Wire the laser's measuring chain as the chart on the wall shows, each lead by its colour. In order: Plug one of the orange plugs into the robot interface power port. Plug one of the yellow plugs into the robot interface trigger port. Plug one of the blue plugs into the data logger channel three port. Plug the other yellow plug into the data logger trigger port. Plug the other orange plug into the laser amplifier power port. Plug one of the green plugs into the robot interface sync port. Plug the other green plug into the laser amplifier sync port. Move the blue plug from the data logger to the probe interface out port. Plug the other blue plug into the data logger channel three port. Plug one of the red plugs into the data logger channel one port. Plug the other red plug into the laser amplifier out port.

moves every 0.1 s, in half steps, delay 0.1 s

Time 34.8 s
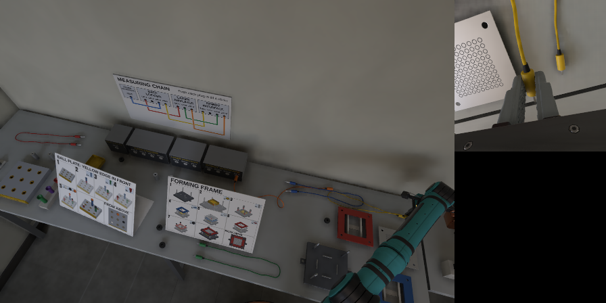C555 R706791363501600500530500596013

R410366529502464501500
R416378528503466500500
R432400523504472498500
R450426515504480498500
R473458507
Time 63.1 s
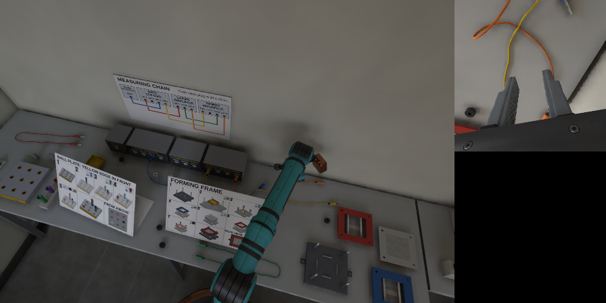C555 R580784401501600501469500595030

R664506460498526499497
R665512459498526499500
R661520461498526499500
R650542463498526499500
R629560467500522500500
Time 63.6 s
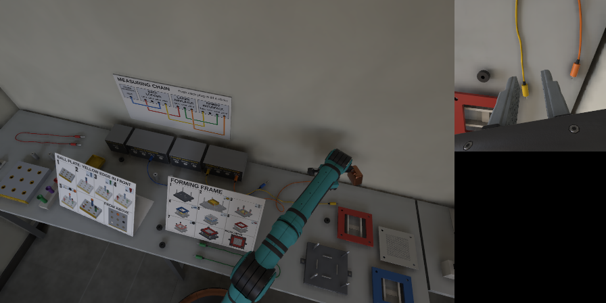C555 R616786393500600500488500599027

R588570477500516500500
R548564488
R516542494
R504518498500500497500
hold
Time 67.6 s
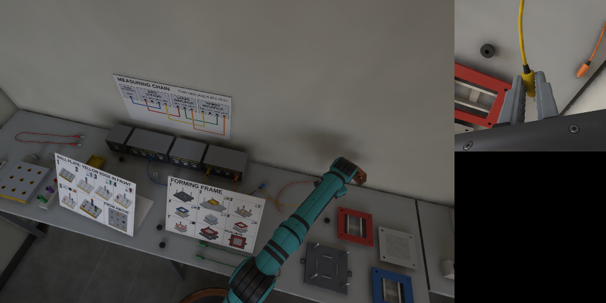C555 R617784386505600502453500588013

R353422503499436502500
R343442513500448503500
R338458519502458501500
R336474525502466501500
R335484531502474501500
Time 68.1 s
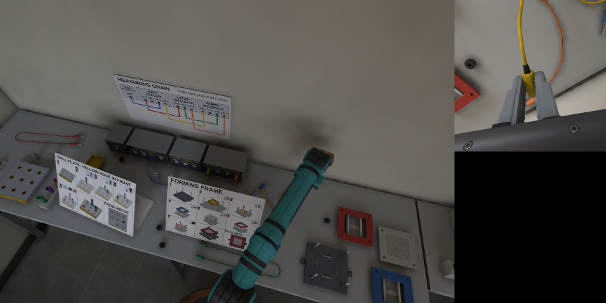C555 R584771388504600504420501560013

R336496537500482503500
R336502540500486503500
R336506540499488502500
R336506540499488502500
R336506540502490501500
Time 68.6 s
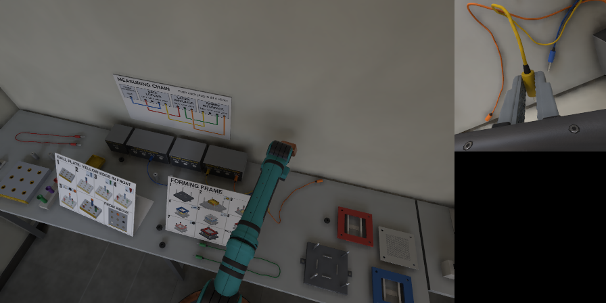C555 R549770396503600504412501548013

R335506541502490501500
R335508541502490501500
R335508541500488503500
R335508541500488503500
R335508541500490503500
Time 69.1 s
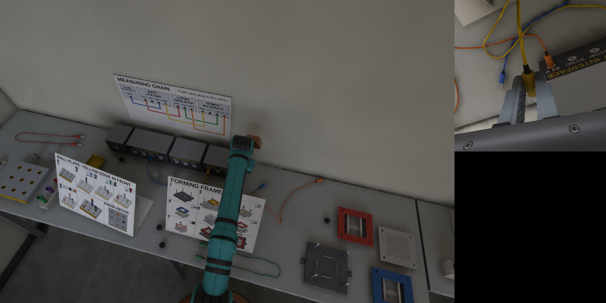C555 R514772405503600505408501540013

R336508543500490503500
R336508543500490503500
R335508541500488500500
R335508541500488500500
R335508541502490501500
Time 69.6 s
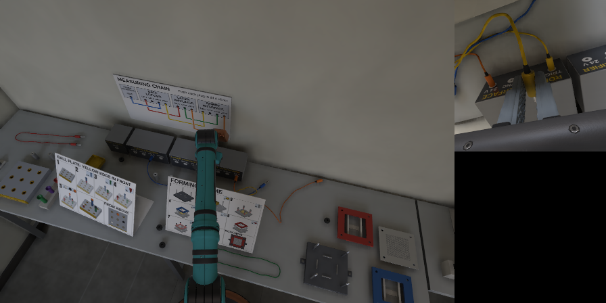C555 R483773413502600505405501533013

R336508543500490503500
R336508543500490503500
R336510543500490503500
R336512543500490503500
R340518545500490503500
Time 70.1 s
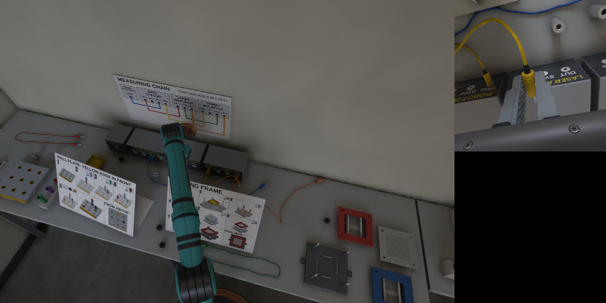C555 R444775423502600505403501523013

R343528550
R353544554
R388576557499504502500
R426606555499510502500
R465614542502512501500
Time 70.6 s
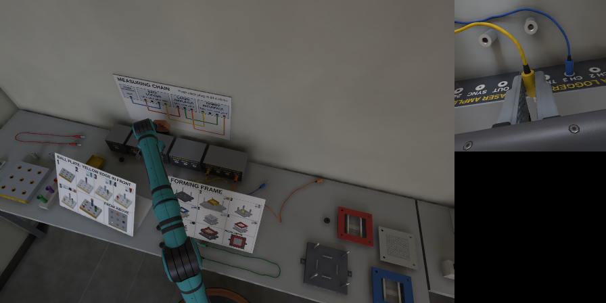C555 R414785434502600505402501520013

R487606525502508501500
R496584509502504501500
R500566503
R502540501
R503518500
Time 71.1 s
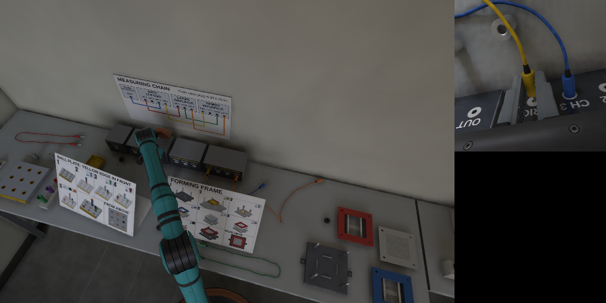C555 R410805438501600505403500525013

R502502497
hold
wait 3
R504496498
R506496499
hold
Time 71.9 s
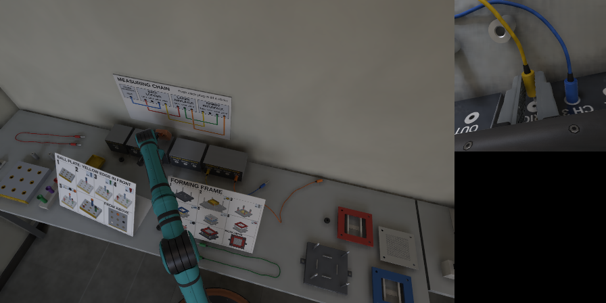C555 R410807438501600505403500525013

R504498498
hold
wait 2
R502496501
R504498505
R506498509
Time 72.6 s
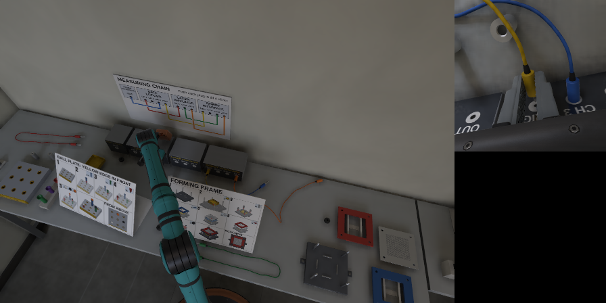C555 R411807438501600505403500525013

R506498509
R506496509
R505496511
R505496511
R505496514
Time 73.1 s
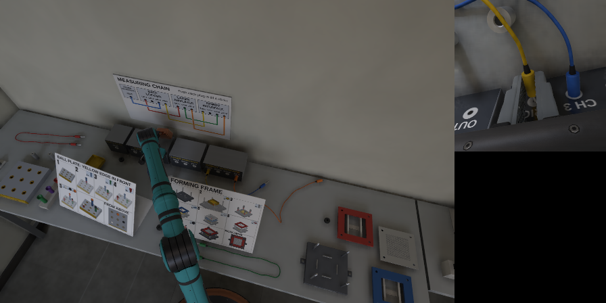C555 R412807441501600504403500525013

R505496514
R505496514
R505496514
R506496516
R506496516
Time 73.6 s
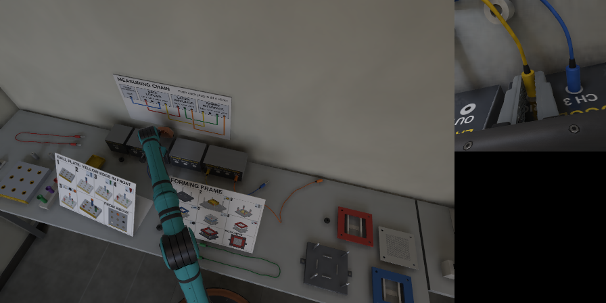C555 R412807442501600504403500525013

R503496512
hold
hold
R500496503
R500496500504500501521
R500496497
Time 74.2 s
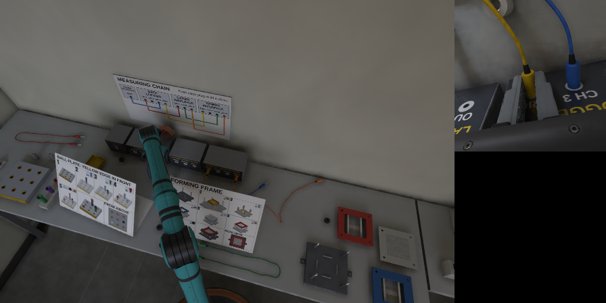C555 R413807444501600503403500525013

hold
hold
R501490496
R503466492
R508434486503504500500
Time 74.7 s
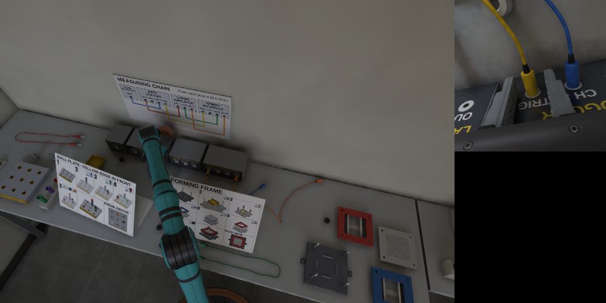C555 R412807444501600505403500525034

R535402476503512500500
R569390466503522502500
R611406462503532502500
R641430458500538503500
R658460458502540501500
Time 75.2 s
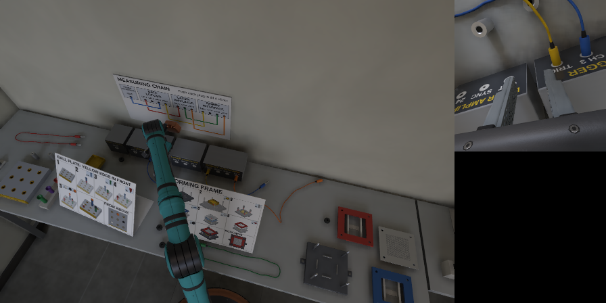C555 R425788438501600507408498539034

R664476460500540500500
R667486463500540500500
R669492464500538500500
R669496467500538500500
R669498467500538500500
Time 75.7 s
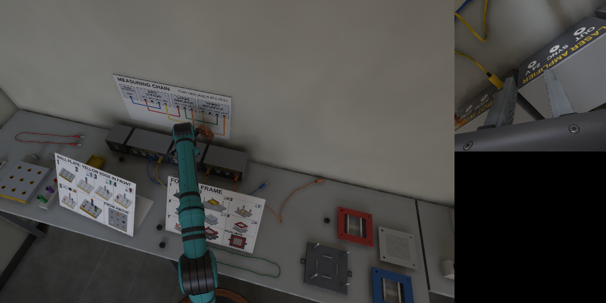C555 R460784430501600507423497564034

R670498469497536500500
R670498472497536500500
R672500473498534499500
R671500475498534499500
R671498475498532499500
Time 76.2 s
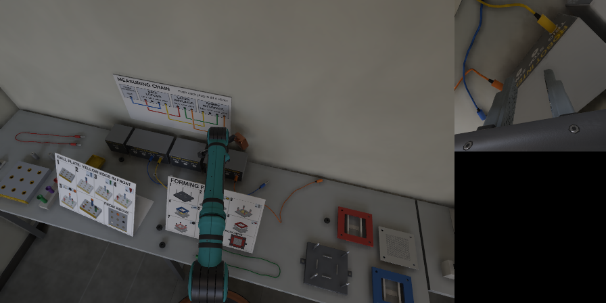C555 R497784424502600505443497582034

R670498477498532499500
R670498477498532499500
R670500477498530499500
R670500479497530500500
R670500479497530500500
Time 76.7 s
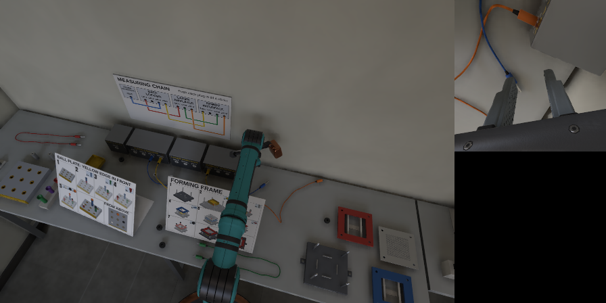C555 R530783420502600504463497593034

R670500479497530500500
R670500479497530500497
R670504479497532500500
R669506481497534500500
R667514480498534499500
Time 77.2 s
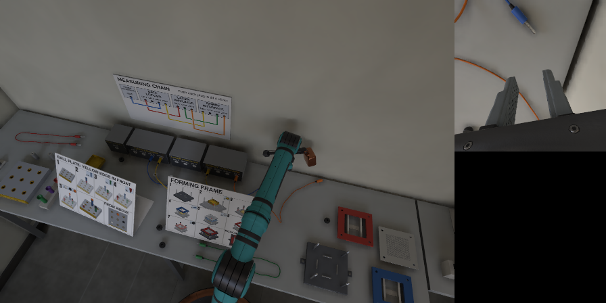C555 R570784416500600502487499599031

R663522482498534499500
R652542484498534499500
R633562487497532500500
R592570492499524502500
R551566497500514500500
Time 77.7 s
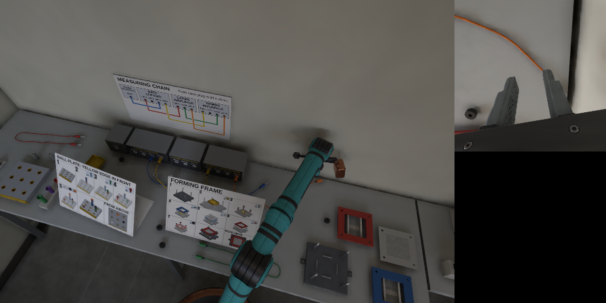C555 R601790413500600500510500599031

R518542498
R503518500
hold
hold
hold
hold
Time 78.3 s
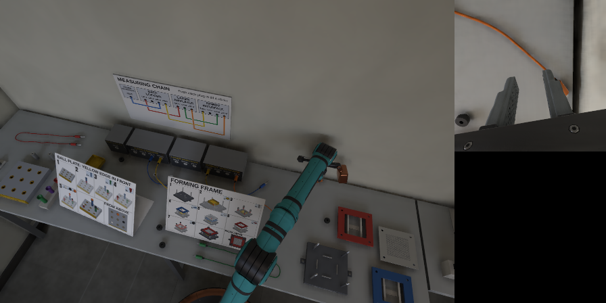C555 R607800413500600500516500599031

hold
R496496499
hold
hold
R497498498
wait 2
R497522500500498500503
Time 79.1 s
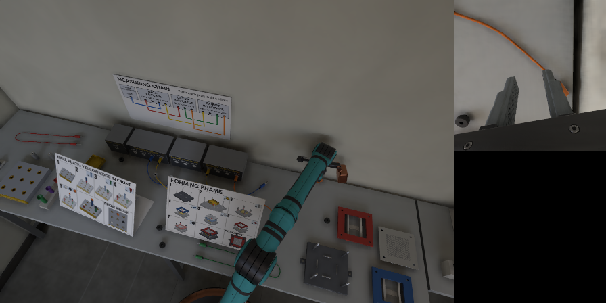C555 R607800413500600500516500599031

R498546503500496500500
R496566505500494500500
R498564503
R497556500
R498546499
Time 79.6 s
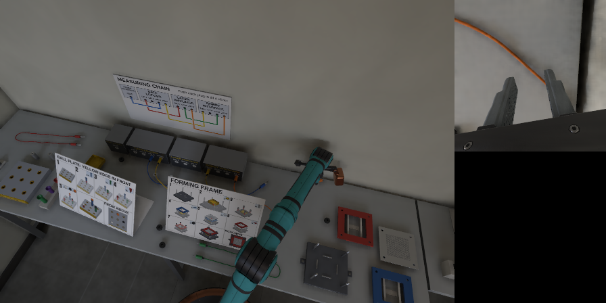C555 R607811414500600500514500599034

R498538499
R498532499
R498520499
hold
R498500499
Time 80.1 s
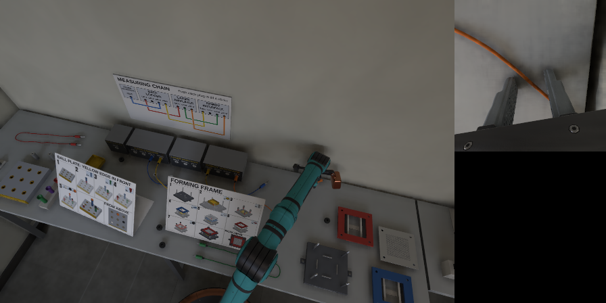C555 R607819414500600500514500599034

R497498498500500500466
hold
hold
hold
hold
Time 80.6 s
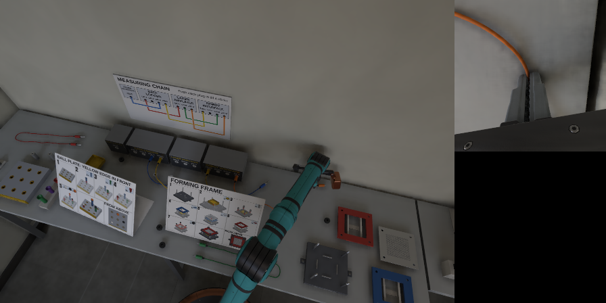C555 R606819414500600500513500599002

hold
hold
R483496483
R467494464500504500500
R450494449500506500500
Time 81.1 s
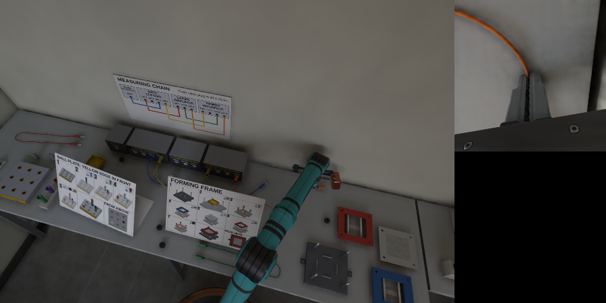C555 R605819413500600500514500599002

R448492445500506500500
R450494449500506500500
R458494455
R472496470500504500500
hold
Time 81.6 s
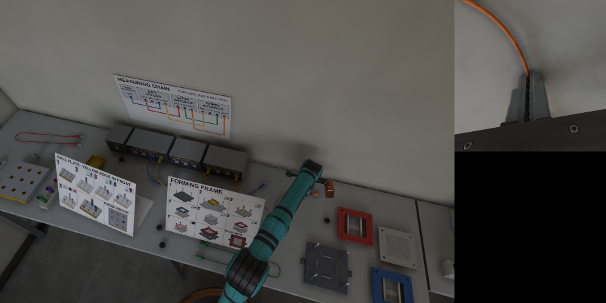C555 R595818402500600500518500598002

hold
hold
hold
R497496498500500500518
hold
hold
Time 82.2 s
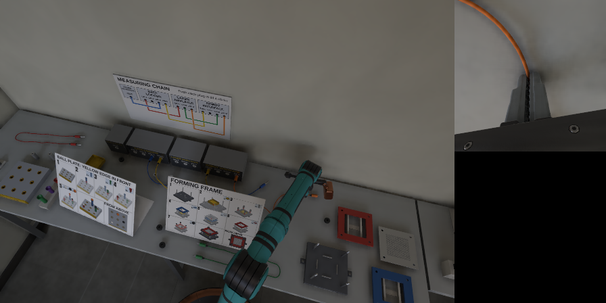C555 R594818401500600500518500598008

hold
R500492497
R500468497
R504438498500498500504
R524404498501492498500
